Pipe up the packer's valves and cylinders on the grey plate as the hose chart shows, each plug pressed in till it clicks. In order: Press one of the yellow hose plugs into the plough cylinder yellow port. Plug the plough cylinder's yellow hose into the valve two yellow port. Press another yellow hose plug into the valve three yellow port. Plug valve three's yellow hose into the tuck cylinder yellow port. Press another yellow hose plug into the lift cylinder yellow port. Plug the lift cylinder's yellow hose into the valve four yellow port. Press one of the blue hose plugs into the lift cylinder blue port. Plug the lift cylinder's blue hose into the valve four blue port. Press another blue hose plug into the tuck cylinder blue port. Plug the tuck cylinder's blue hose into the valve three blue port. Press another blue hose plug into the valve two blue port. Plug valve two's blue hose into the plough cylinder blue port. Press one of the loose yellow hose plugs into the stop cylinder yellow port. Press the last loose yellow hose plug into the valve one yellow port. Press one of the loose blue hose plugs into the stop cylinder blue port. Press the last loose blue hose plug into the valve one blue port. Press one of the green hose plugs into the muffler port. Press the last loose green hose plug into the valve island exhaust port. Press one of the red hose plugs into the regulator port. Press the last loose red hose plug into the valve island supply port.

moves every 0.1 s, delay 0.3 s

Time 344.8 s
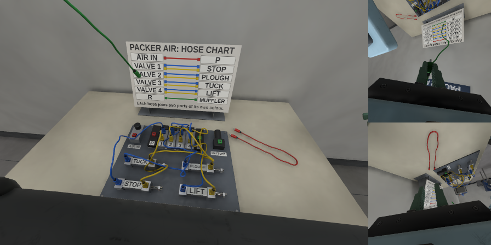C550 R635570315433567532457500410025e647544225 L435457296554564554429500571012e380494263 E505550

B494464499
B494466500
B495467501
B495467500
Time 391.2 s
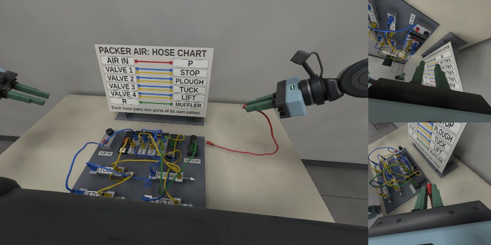C550 R550566327435567535547499588012e635518249 L380570337572567520474500597025e356546252 E505550

R503445494500494500500e496492504
R504446495500495500500e495495508
R504447496500495500500e492490510
R504447495500494500500e490489513
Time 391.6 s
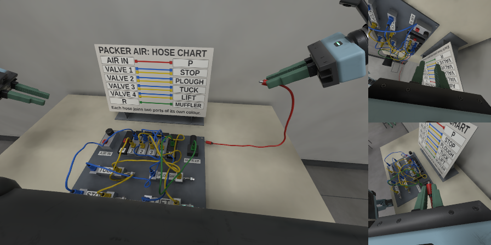C550 R553541324432567529539500592012e636517247 L380570337572567519474500597025e356546252 E505550

R503445493500494500500e488488515
R503448488499494500500e488488513
R501448483500495500500e488487511
R500450478500495500500e489486506
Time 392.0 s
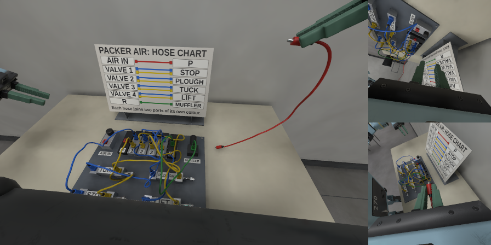C550 R555518322430567523531499595012e633514251 L380570337572567519474500597025e356546252 E505550

R499452473500495500500e488485506
R497455468500495500500e489486504
R495458465500495500500
R495459462500496500500
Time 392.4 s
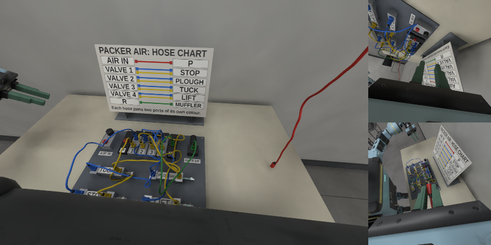C550 R556495314428567517523500597012e627508256 L380570337572567519474500597025e356546252 E505550

R496461462500496500500
R497465466500496500500e488484500
R497470472
R498477478499498500500
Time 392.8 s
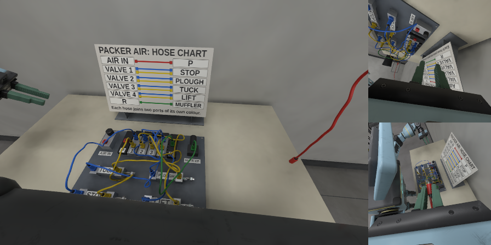C550 R554475299427567512516500599012e623500256 L380570337572567519474500597025e356546252 E505550

R498481482
R499486487
R500491491
R500496496
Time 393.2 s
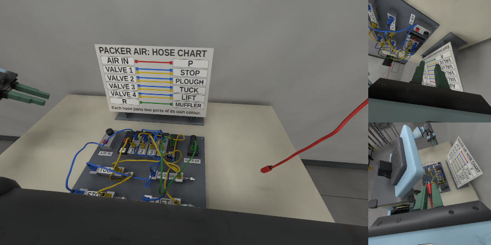C550 R553462286427567509512500599012e618493255 L380570337572567519474500597025e356546252 E505550

R500499499500499500500
hold
hold
hold
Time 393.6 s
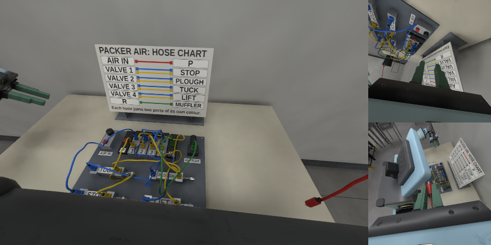C550 R553458282426567508511500599012e616491254 L380570337572567519474500597025e356547252 E505550

hold
B499503500
B499506500
B499509500
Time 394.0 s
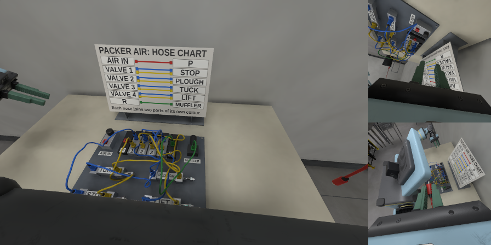C550 R553458282426567508511500599012e616491254 L380570337572567519474500597025e356547252 E505550

B498512500
B497515500
B497517500
B497519500
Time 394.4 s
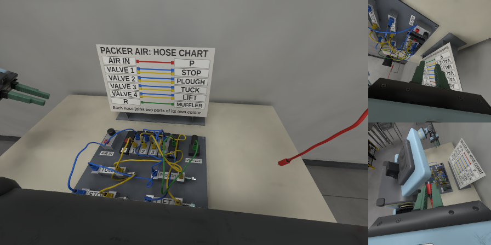C550 R553458282426567508511500599012e616491254 L380570337572567519474500597025e356546252 E505550

B497522500
B496524500
B495526500
B495528500
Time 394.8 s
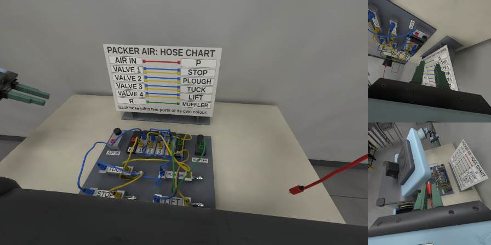C550 R553458282426567508511500599012e616491254 L380570337572567519474500597025e356547252 E505550

B495530500
B495532501
B495534501
B494535500
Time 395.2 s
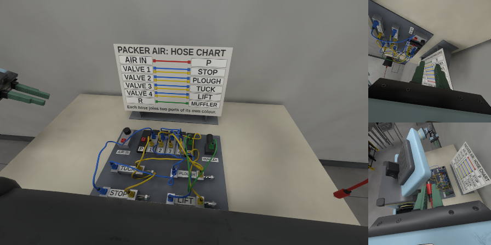C550 R553458282426567508511500599012e614491254 L380570337572567519474500597025e354547252 E505550

B494536500
B494537500
B494538500
B493539500
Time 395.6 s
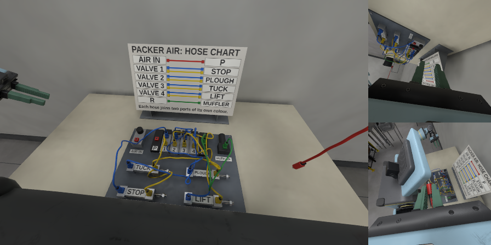C550 R553458282426567508511500599012e616491254 L380570337572567519474500597025e356546252 E505550

B493539500
B494539500
B494539500
B493539500
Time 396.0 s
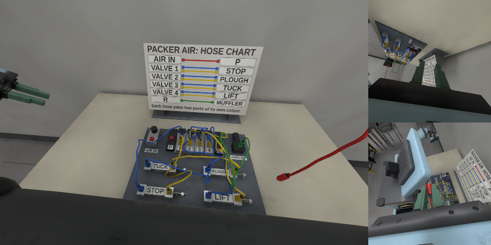C550 R553458282426567508511500599012e616491254 L380570337572567519474500597025e356546252 E505550

B493539500
B494538501
B494537501
B494536500
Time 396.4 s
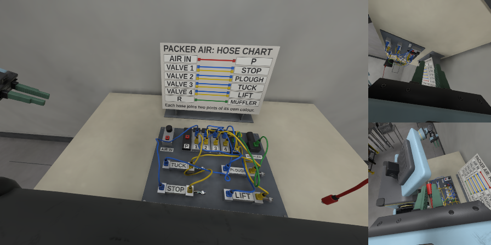C550 R553458282426567508511500599012e616491254 L380570337572567519474500597025e356546252 E505550

B494535500
B495534500
B495533500
B495531500
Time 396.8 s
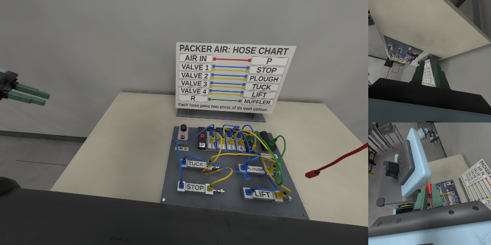C550 R553458282426567508511500599012e616491254 L380570337572567519474500597025e356546252 E505550

B495528500
B495526500
B496524500
B497522500
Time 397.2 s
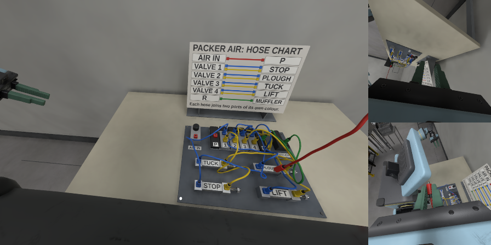C550 R553458282426567508511500599012e616491254 L380570337572567519474500597025e357546252 E505550

B497520500
B497518500
B497515500
B498512500
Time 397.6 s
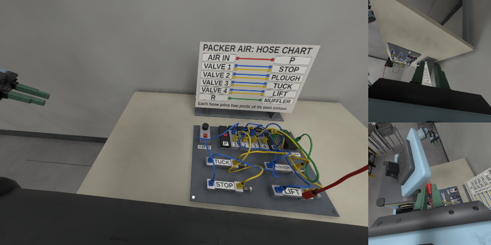C550 R553458282426567508511500599012e616491254 L380570337572567519474500597025e356547252 E505550

B499509500
B499506500
B499503500
hold
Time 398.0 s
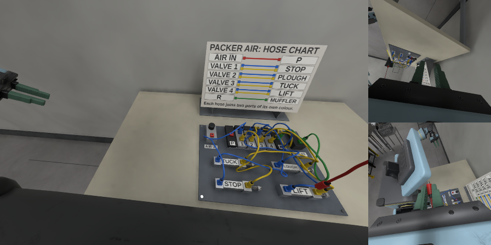C550 R553458282426567508511500599012e616491254 L380570337572567519474500597025e357547252 E505550

hold
hold
hold
hold
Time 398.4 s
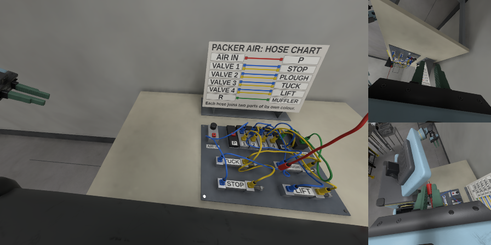C550 R553458282426567508511500599012e616491254 L380570337572567519474500597025e356547252 E505550

hold
hold
hold
hold
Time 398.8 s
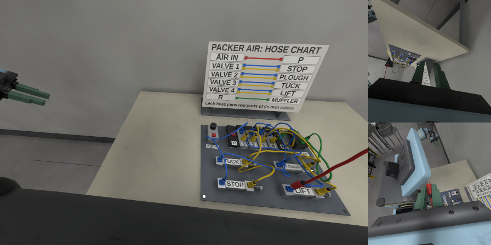C550 R553458282426567508511500599012e616491254 L380570337572567519474500597025e356546252 E505550

hold
hold
hold
hold
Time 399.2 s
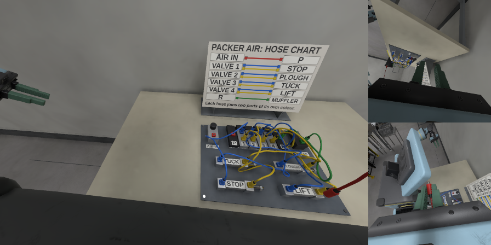C550 R553458282426567508511500599012e616491254 L380570337572567519474500597025e356546252 E505550

hold
hold
hold
hold
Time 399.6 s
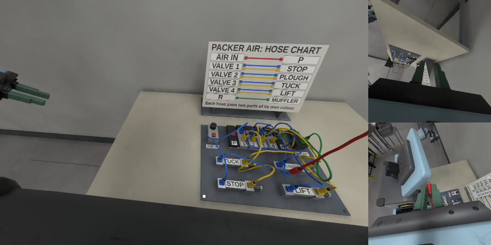C550 R553458282426567508511500599012e616491254 L380570337572567519474500597025e356546252 E505550

hold
hold
hold
hold
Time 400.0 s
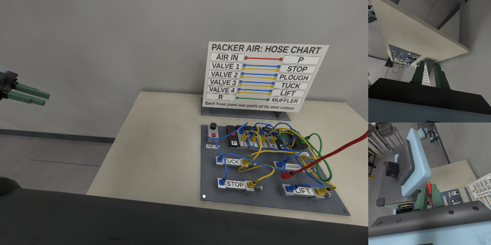C550 R553458282426567508511500599012e616491254 L380570337572567519474500597025e356546252 E505550

hold
hold
hold
hold
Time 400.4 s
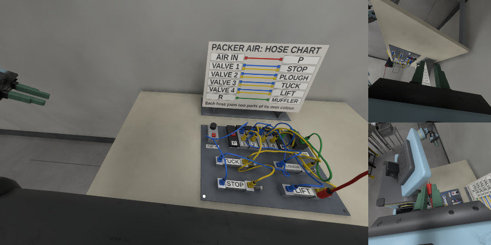C550 R553458282426567508511500599012e616491254 L380570337572567519474500597025e356546252 E505550

hold
hold
hold
hold
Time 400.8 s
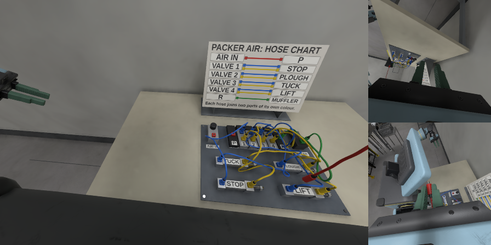C550 R553458282426567508511500599012e616491254 L380570337572567519474500597025e356546252 E505550

hold
hold
hold
R491500502
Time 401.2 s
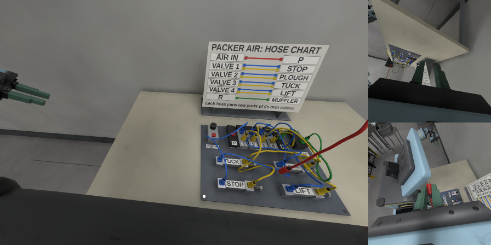C550 R553458282426567508511500599012e616491254 L380570337572567519474500597025e356546252 E505550

R480500505
R468499508500499500500
R460499510
R454500512500497500500
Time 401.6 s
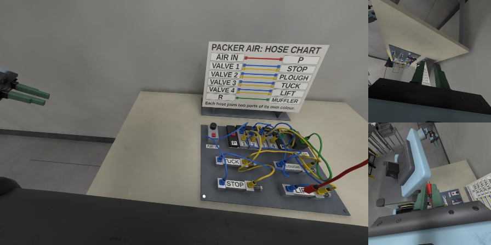C550 R550458282426567508511500599012e614490255 L380570337572567519474500597025e356546252 E505550

R450501513500495500500
R447500514500494500500
R447499513500493501500
R446499513500492501500
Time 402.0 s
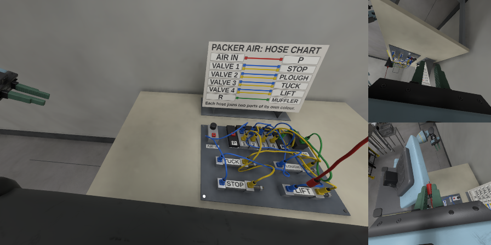C550 R535458286426568506508500600012e607487260 L380570337572567519474500597025e356546252 E505550

R447500512500492500500
R448501512501492500500
R448503513501492501500
R450510514500491501500e451505515
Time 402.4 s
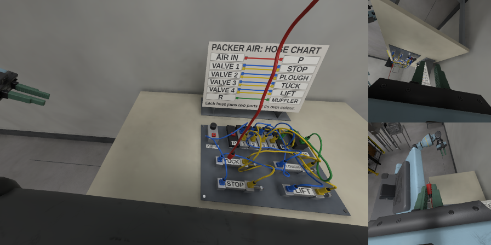C550 R512457292426567497497501600012e590483268 L380570337572567519474500597025e356547252 E505550

R453517515500491500500e454510515
R458525516500492500500e464513514
R464532516500492500500
R471540517500492501500
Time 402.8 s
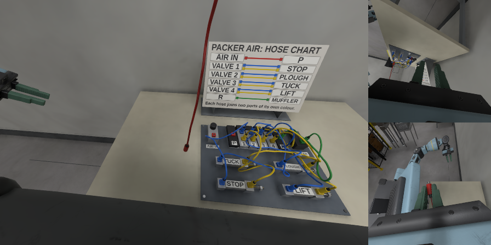C550 R489459297427567488484500599012e568482275 L380570337572567519474500597025e356547252 E505550

R476544516500492501500
R479547516500493500500
R481548514500493500500
R484550512501494500500e502526516
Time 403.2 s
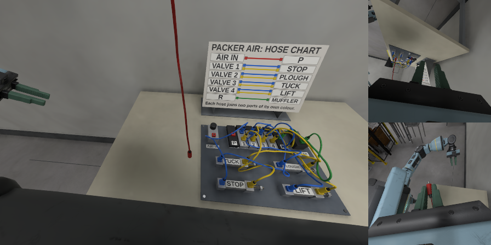C550 R471476305429567477470500595012e554493284 L380570337572567519474500597025e356547252 E505550

R487551510501496500500
R492546507500498500500
R495541504
R497535503
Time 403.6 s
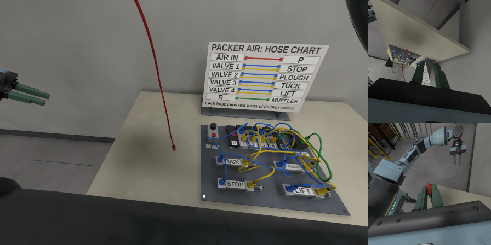C550 R464495311432567471461500592012e553502290 L380570337572567519474500597025e356546252 E505550

R499529501
R500523500
R500519500
R500516500
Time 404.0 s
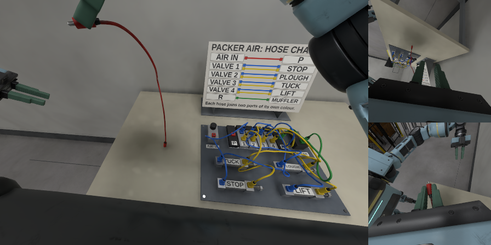C550 R461513313432567470459500591012e557513296 L380570337572567519474500597025e356546252 E505550

R500514500
R500511500
R501509500e504503501
R501505500e503498500
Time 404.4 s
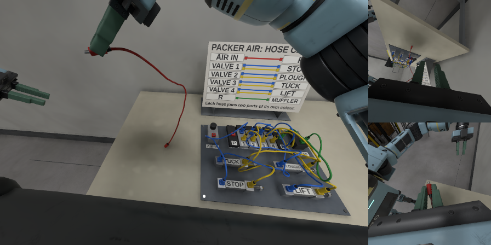C550 R461523313432567470459500591012e561520298 L380570337572567519474500597025e356546252 E505550

R500502500e500498500
hold
hold
hold
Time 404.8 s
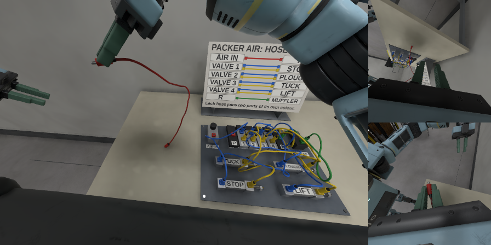C550 R461526313432567470459500591012e562520298 L380570337572567519474500597025e356547252 E505550

hold
hold
hold
hold
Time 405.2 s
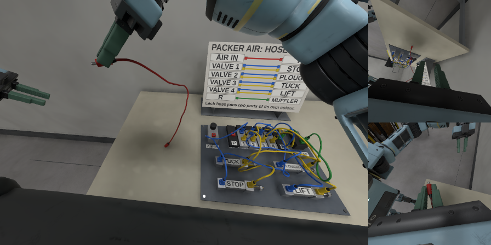C550 R461527313432567470459500591012e562520298 L380570337572567519474500597025e356547252 E505550

hold
hold
hold
hold
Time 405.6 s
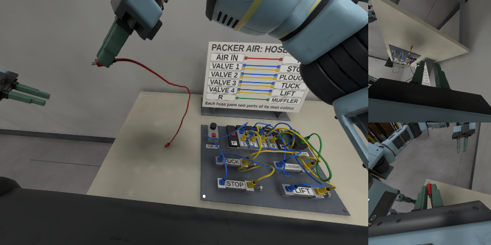C550 R461527313432567470459500591012e562520298 L380570337572567519474500597025e356547252 E505550

hold
hold
hold
hold
